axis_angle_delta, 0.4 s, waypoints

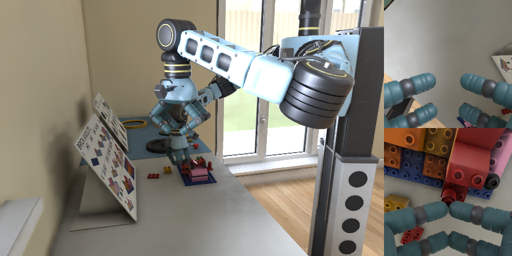R 486 -82 59, 0 0 -100, -54 84 0, 0, tips 19 -8 109, 19 9 108, -19 7 108, -19 -6 108. L 423 340 318, 0 1 -100, 94 -34 0, 22, tips 19 19 109, 19 -19 109, -19 -19 109, -19 19 109. Base. Camera 337 970 511, 9 -96 -27, -100 -8 -1

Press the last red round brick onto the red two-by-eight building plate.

right position: 0.0 -0.1 -0.2; thumb: 0.0 0.5 -0.3; index: 0.0 -0.8 -0.5; middle: 0.0 -0.7 -0.5; ring: 0.0 0.6 -0.5
left position: 0.0 0.0 0.0; gripper: 2.2; thumb: 0.0 0.0 0.0; index: 0.0 0.0 0.0; middle: 0.0 0.0 0.0; ring: 0.0 0.0 0.0
base: 0.0 0.0 0.0
